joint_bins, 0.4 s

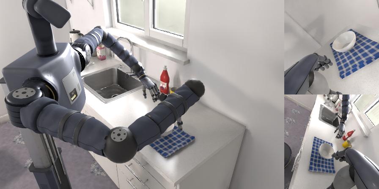R joints 83 22 -76 75 112 -79 -59, 539 -6 1222, 0 0 -100, -34 94 0, 96, tips 15 -13 123, 21 105 125, 4 106 126, -13 107 122, -28 104 102. L joints -4 93 -42 94 -7 29 69, 396 457 1022, 14 -13 -98, -71 68 -19, 77, tips 15 -1 124, 21 -93 126, 4 -93 126, -13 -93 122, -28 -94 107. Torso joints 908. Camera 498 -744 1789, -11 85 -52, 99 11 -3

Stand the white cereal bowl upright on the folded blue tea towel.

128 128 128 128 128 128 128 255 128 128 128 128 128 128 128 128 128 128 128 128 128 128 128 152 168 80 158 200 121 78 255 128 132 127 128 123 127 128 124 128 128 124 128 128 125 127 128
